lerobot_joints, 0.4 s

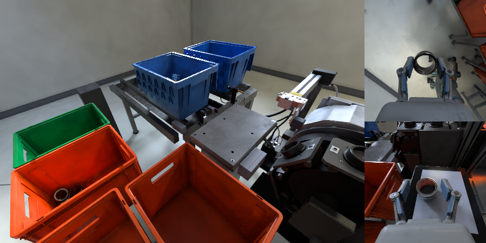R joints 102 125 -104 96 -145 13 58, 299 -840 843, 70 -61 -37, -65 -76 0, 73. L joints 85 59 -51 115 81 -107 50, 502 298 888, 21 0 -98, 0 -100 0, 53. Torso joints 187. Base. Camera 441 -607 1212, 77 4 -63, 0 -100 -6
{"right_j1.pos": 101.9, "right_j2.pos": 125.1, "right_j3.pos": -104.0, "right_j4.pos": 95.7, "right_j5.pos": -145.4, "right_j6.pos": 13.2, "right_j7.pos": 57.9, "right_grip.pos": 76, "left_j1.pos": 84.7, "left_j2.pos": 58.7, "left_j3.pos": -51.5, "left_j4.pos": 115.4, "left_j5.pos": 81.2, "left_j6.pos": -107.3, "left_j7.pos": 50.4, "left_grip.pos": 56, "t1.pos": 187.3, "forward.pos": 0.0, "left.pos": 0.0, "turn_left.pos": 0.0}

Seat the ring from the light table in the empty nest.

{"right_j1.pos": 106.0, "right_j2.pos": 124.6, "right_j3.pos": -107.2, "right_j4.pos": 94.4, "right_j5.pos": -145.6, "right_j6.pos": 13.3, "right_j7.pos": 55.9, "right_grip.pos": 76, "left_j1.pos": 84.8, "left_j2.pos": 58.7, "left_j3.pos": -51.4, "left_j4.pos": 115.4, "left_j5.pos": 81.3, "left_j6.pos": -107.4, "left_j7.pos": 50.4, "left_grip.pos": 46, "t1.pos": 187.3, "forward.pos": 0.0, "left.pos": 0.0, "turn_left.pos": 0.0}
